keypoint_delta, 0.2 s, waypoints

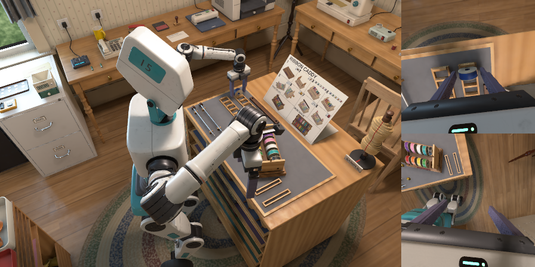R 98 796 515, 0 100 0, 11 0 -99, 128. L 159 1167 1355, 0 100 0, 88 0 47, 74. Base. Camera 1212, -4 75 66, 100 6 0

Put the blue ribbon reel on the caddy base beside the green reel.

R500500501 L500499500474500486527500514 B500500500
